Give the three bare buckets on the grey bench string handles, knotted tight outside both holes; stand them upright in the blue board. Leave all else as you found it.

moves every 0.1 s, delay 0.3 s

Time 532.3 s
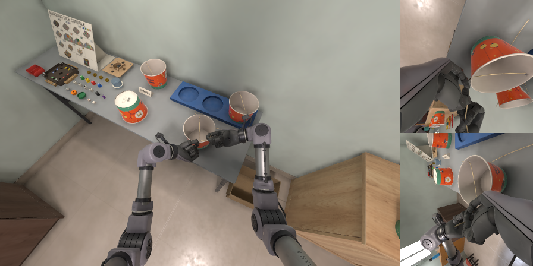C562 R510650319409485460465578552000t514541608i521549609m505545565r488542557l472540552e558647242 L502663323585505553490404525000t515459608i521451609m505456567r488459559l473461553e449654225 E500562

R502518498487507498500 L501498501464488487500
R498521498487508498500 L500498499464487488500
R493524498485510498500 L499499499465486491500
R490525497483511499500 L499498499466486494500
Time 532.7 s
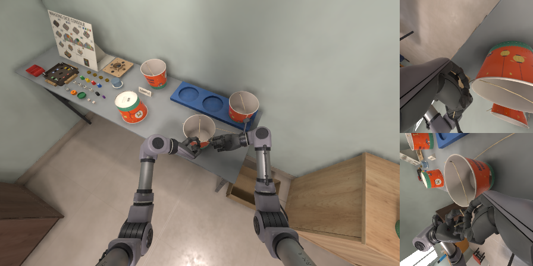C562 R513656319407481470470587540000t514541608i521549609m505545565r488542557l472540552e560648240 L503663324577518562466430563000t515459608i521451609m505456567r488459559l473461553e449652233 E500562

R489525494478512502500 L501498501469486500500
R490525491472513506500 L504499503471486505500
R491524489470513509500 L506499505472487508500
R490521490474512511500 L506499505473490508500
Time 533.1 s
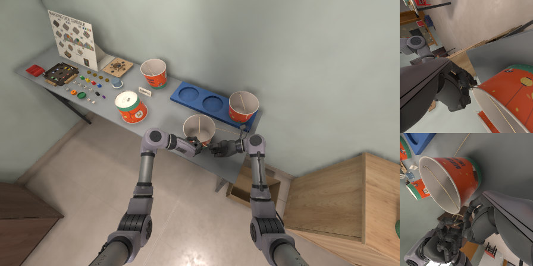C562 R509666319403478489476594522000t514541608i521549609m505545565r488542557l472540552e557651235 L502664324567542561446472579000t515459608i521451609m505456567r488459559l473461553e448650239 E500562

R486512494485509515500 L503499505472496503500
R483503498498505520500 L500501504470503496500
R483495501509503522500 L498501504472508491500
R483491503515502522500 L498501503474510488500
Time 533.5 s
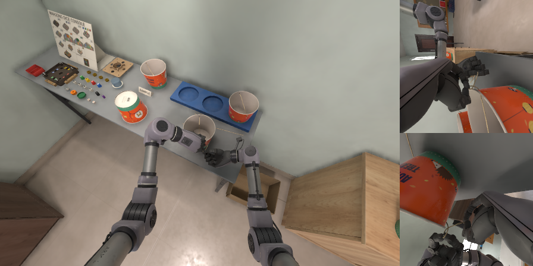C562 R504675315410461519459591489000t514541608i521549609m505545565r488542557l472540552e554653227 L504665325552573544434502575000t515459608i521451609m505456567r488459559l473461553e452643250 E500562

R486491503515501518500 L498501502479509489500
R490493502511501512500 L498502501485506492500
R495496501506501507500 L499501500491503495500
L500501499496501498500
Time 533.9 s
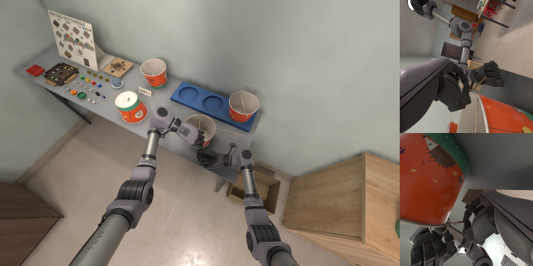C562 R498671316426434513434575505000t514541608i521549609m505545565r488542557l472540552e553652231 L504665325566574508447539575000t515459608i521451609m505456567r488459559l473461553e449630267 E500562

L500501499
R500500500
hold
hold
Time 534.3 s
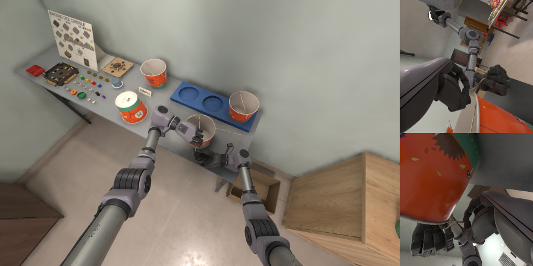C562 R497670316431428509429570509000t514541608i521549609m505545565r488542557l472540552e552651233 L504665325570572500451548573000t515459608i521451609m505456567r488459559l473461553e449625271 E500562

hold
R499500500
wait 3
R499499499499498501500
R498498499498495501500
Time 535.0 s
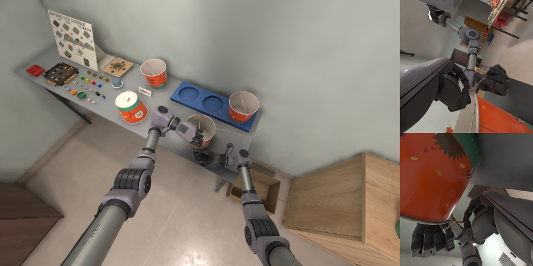C562 R496670316431429509429570509000t514541608i521549609m505545565r488542557l472540552e552651233 L503665325570572500451548573000t515459608i521451609m505456567r488459559l473461553e449626271 E500562

R497497498497492501500
R497497498496490500500
R498497499495491500500
R498497501496492501500
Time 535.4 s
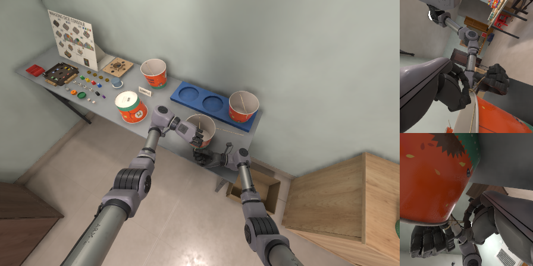C562 R495669316431428507428569503000t514541608i521549609m505545565r488542557l472540552e552650236 L504665325570572500451548573000t515459608i521451609m505456567r488459559l473461553e449626271 E500562

hold
hold
hold
hold
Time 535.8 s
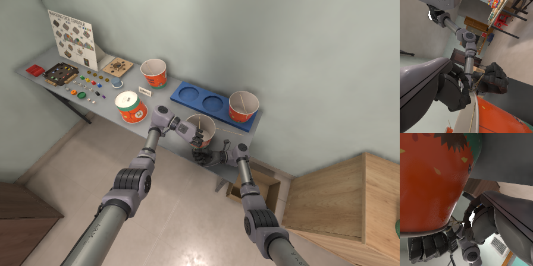C562 R495668316431427503428568491000t514541608i521549609m505545565r488542557l472540552e552648242 L504665325570572500451548573000t515459608i521451609m505456567r488459559l473461553e449626271 E500562

hold
R500499502501501499500
R500499503502502499500
R501499503503502500500
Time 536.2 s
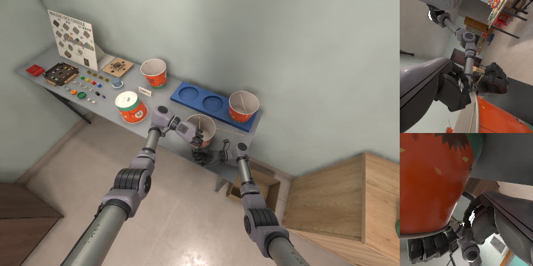C562 R495668315431428503428568491000t514541608i521549609m505545565r488542557l472540552e552648242 L504665325570572500451548573000t515459608i521451609m505456567r488459559l473461553e449626271 E500562

R501499503502502500500
R502499504502502500500
hold
R501500502501501500500
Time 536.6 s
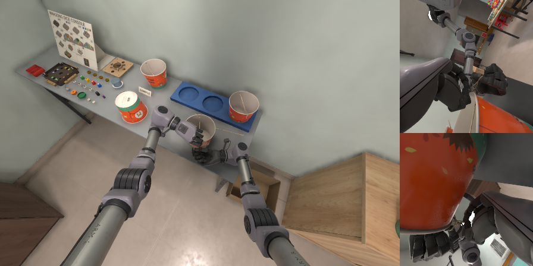C562 R495668316431428503428569495000t514541608i521549609m505545565r488542557l472540552e552648241 L504665325570572500451548573000t515459608i521451609m505456567r488459559l473461553e449626271 E500562

hold
hold
hold
hold
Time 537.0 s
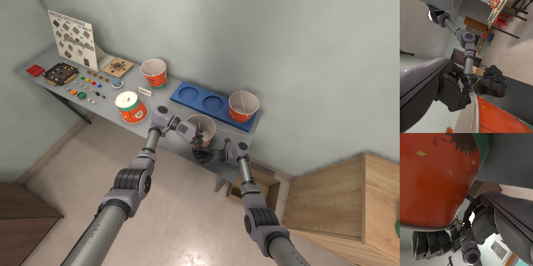C562 R495668318431428503428569498000t514541608i521549609m505545565r488542557l472540552e552648242 L504665325570572500451548573000t515459608i521451609m505456567r488459559l473461553e449626271 E500562

R501500501
R502501502
R502501503
R502500503
R502499503
R502499502
hold
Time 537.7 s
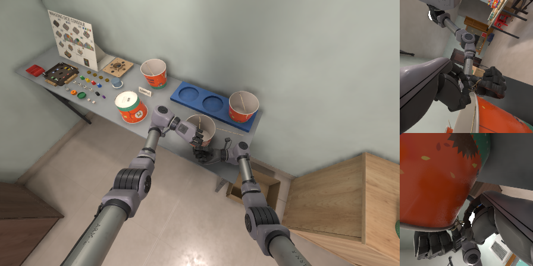C562 R496668318431428503428569498000t514541608i521549609m505545565r488542557l472540552e553647243 L504665325570572500451548573000t515459608i521451609m505456567r488459559l473461553e449626271 E500562

R501500501
hold
hold
hold
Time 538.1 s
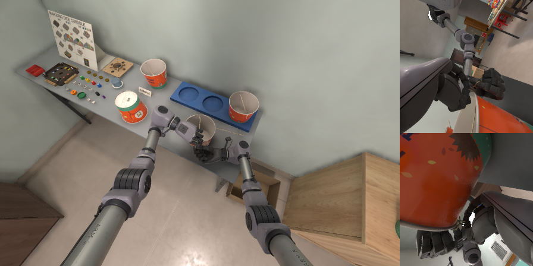C562 R497668319431428503428569498000t514541608i521549609m505545565r488542557l472540552e553646244 L504665325570572500451548573000t515459608i521451609m505456567r488459559l473461553e449626271 E500562

R501500500500499498500
R502500500500498495500
R504499501500497491500
R505498501499495487500
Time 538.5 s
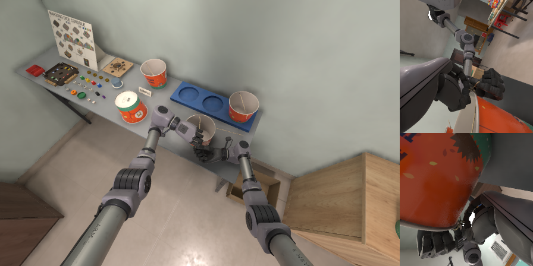C562 R497668319430428503428569498000t514541608i521549609m505545565r488542557l472540552e553646244 L504665325570572500451548573000t515459608i521451609m505456567r488459559l473461553e449626271 E500562

R505497502499494485500
R505497502500493484500 L501499500
R505498502500493485500
R505498502499494486500 L500499499
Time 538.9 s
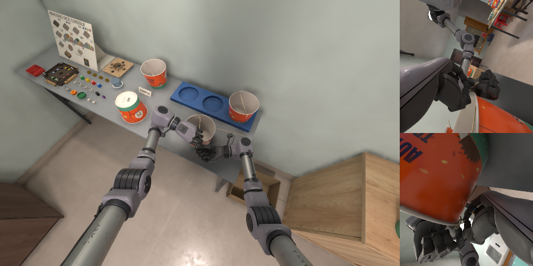C562 R498668320419442498442581492000t514541608i521549609m505545565r488542557l472540552e554647243 L504665325570572500451548573000t515459608i521451609m505456567r488459559l473461553e449626271 E500562

R504498502500496489500 L500500499
R502499501500497493500 Li500504498
R501499500 Lt501499499i500500499m500500501r500500501l500501501
Lt501504500i501494500m500500505r500501505l500501504
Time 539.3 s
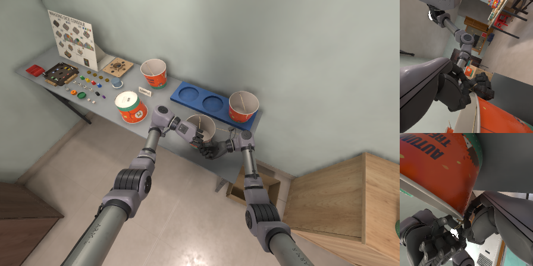C562 R500668320410458492459590488000t514541608i521549609m505545565r488542557l472540552e553646245 L504665325570572500451548573000t515459608i521451609m505456567r488459559l473461553e449626271 E500562

R500500500500500500500 Lt501508500i501489500m500500506r500502507l500501506
Lt501508500i501489500m500500506r500501505
Li501493501r500500503
Li500496501
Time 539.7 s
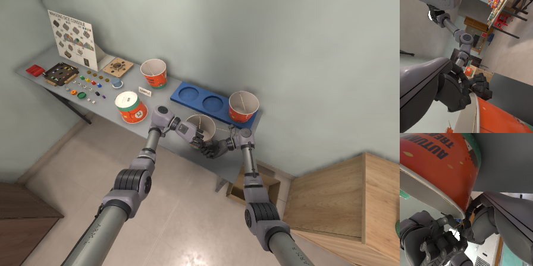C562 R500668320408462490463592487000t514541608i521549609m505545565r488542557l472540552e553645246 L504665324570572500451548573000t515462608i521446609m505457571r489460563l473462557e449626270 E500562

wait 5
L500500500i500499501
L499498500
L496496500
R500499500499501498500 L493493500501497502500i500499501
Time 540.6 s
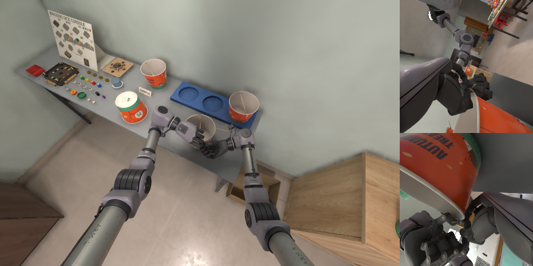C562 R500668320408461490463592487000t514541608i521549609m505545565r488542557l472540552e553645246 L504665325570572500451548573005t515468608i522440609m505456574r489460566l473462559e449626271 E500562

R499499500498502496500 L490491500502493504500i500501500
R499498500497504492500 L489492498504486508500
R498497500496505488500 L489493497506480511500
R498495501495506487500 L491494497504475512500
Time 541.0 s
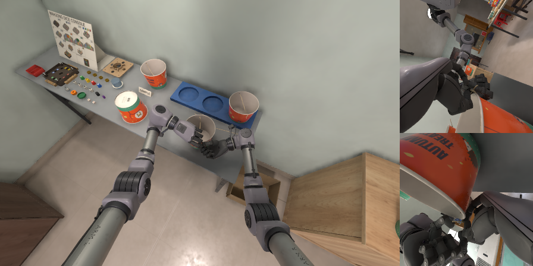C562 R500667320407463491464592487000t514541608i521549609m505545565r488542557l472540552e552646246 L502662325568573503448546572005t515468608i522439610m505456574r489460566l473462559e448628269 E500562

R498496501495506489500 L495494500500472511500t500499500i500501499
R499498501497504493500 L502494503493472509500t500498500i500503499r500500499
R500499501 L508494504486472506500t500499500i500501500r500501500
L510495505482472504500t500499500i500501500r500500499
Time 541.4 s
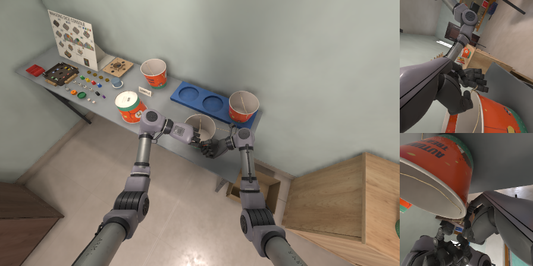C562 R499667321402480502480596482000t514541608i521549609m505545565r488542557l472540552e547647241 L496660325548583528418530549004t516468608i522440610m505456574r489460566l473462559e445642252 E500562

L510495505482472504500i500499500r500500501
L510496505482472504500
L509496504483474503500
L507497503487480502500
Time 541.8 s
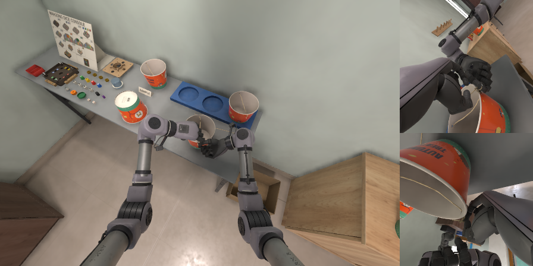C562 R499666321402483503482597481000t514541608i521549609m505545565r488542557l472540552e546647241 L499658327531592524405530511002t516466608i522442609m505456574r489460566l473462559e448645248 E500562

L504498502492488501500
L502499501496494500500
hold
hold
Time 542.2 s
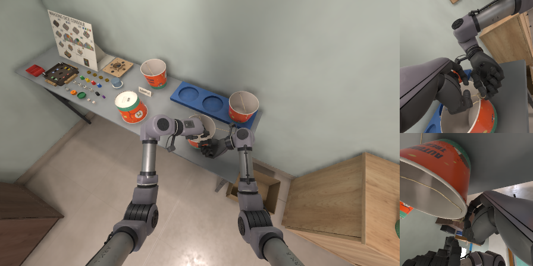C562 R499666321402482503482597481000t514541608i521549609m505545565r488542557l472540552e546647241 L502657328521597512407523472002t516466608i522441609m505456574r489460567l473462559e454645247 E500562

hold
L500503501500500502500
L500506502500500504500
L500510503501500507500
L500514504502499509500
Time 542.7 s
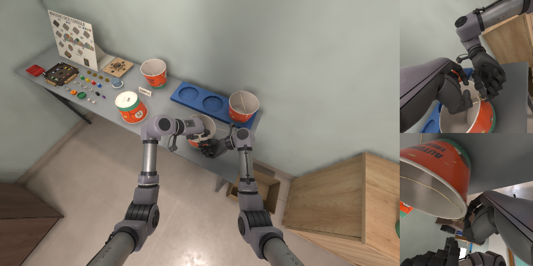C562 R499666321402482503482597481000t514541608i521549609m505545565r488542557l472540552e547647241 L502658328520597511407522470002t516466608i522441609m505456574r489460567l473462559e454645247 E500562

L501515504502499509500
L501515503501500507500
L500512501
L500510500
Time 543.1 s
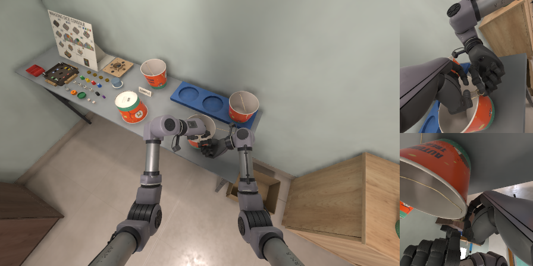C562 R499666321402482503482597481000t514541608i521549609m505545565r488542557l472540552e547647241 L502663329508599513406512469002t516466608i522441609m505456574r489460567l473462559e457645247 E500562

L500506499
L500503500
L500501500
hold
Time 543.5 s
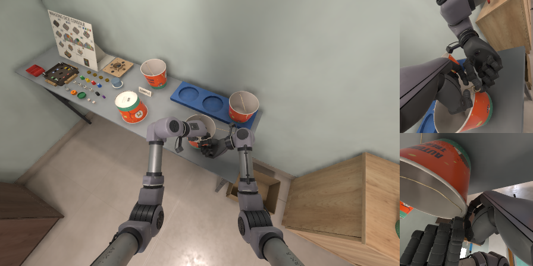C562 R499666321402482503482597481000t514541608i521549609m505545565r488542557l472540552e547647241 L502667330505599513405509470002t516466608i522441609m505456574r489460567l473462559e458645246 E500562

hold
Lt500497500i500503500
Lt500495500i500505500
hold
Lt500497500i500505500
Lt500497500i500505500
